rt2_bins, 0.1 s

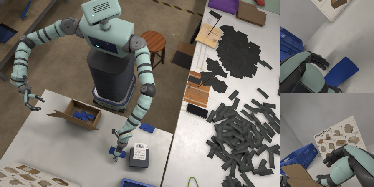R 620 -180 998, -3 97 -24, 100 3 -1, 31, tips 13 17 104, 18 61 105, 4 61 105. L 706 312 769, 0 -1 -100, -100 0 0, 58, tips 12 -4 104, 18 -74 105, 3 -74 106. Base. Camera 819 379 1992, -42 -4 -91, -30 95 10

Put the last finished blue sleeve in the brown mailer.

0 128 128 128 128 128 128 158 128 128 128 128 128 128 128 128 128 128 128 127 128 128 128 72 128 128 128 128 128 128 128 128 128 128 128 128
